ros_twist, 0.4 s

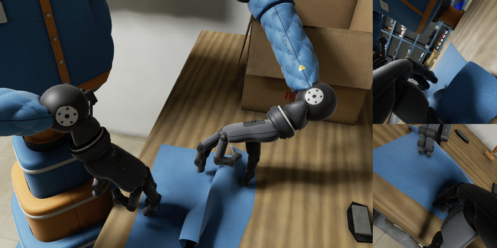R 439 57 27, -14 -15 -98, 65 73 -21, 81, tips 17 -2 124, 28 95 125, 6 96 125, -13 40 66. L 484 259 28, 14 -45 -88, 68 69 -25, 77, tips 17 -1 124, 28 -95 124, 6 -95 124, -13 -40 67. Camera 878 -73 560, -66 41 -63, 52 85 0

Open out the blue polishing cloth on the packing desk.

right_twist: {linear: {x: -0.077, y: -0.029, z: 0.005}, angular: {x: 0.01, y: -0.01, z: -0.19}}
right_gripper: {position: 0.081}
right_thumb: {thumb_x: 0.000, thumb_y: 0.000, thumb_z: 0.000}
right_index: {index_x: 0.000, index_y: 0.000, index_z: 0.000}
right_middle: {middle_x: 0.000, middle_y: 0.000, middle_z: 0.000}
right_ring: {ring_x: 0.000, ring_y: 0.000, ring_z: 0.000}
left_twist: {linear: {x: 0.025, y: 0.020, z: -0.003}, angular: {x: 0.00, y: 0.00, z: 0.00}}
left_gripper: {position: 0.083}
left_thumb: {thumb_x: 0.002, thumb_y: 0.007, thumb_z: -0.002}
left_index: {index_x: 0.000, index_y: 0.000, index_z: 0.000}
left_middle: {middle_x: 0.000, middle_y: 0.000, middle_z: 0.000}
left_ring: {ring_x: 0.000, ring_y: 0.000, ring_z: 0.000}
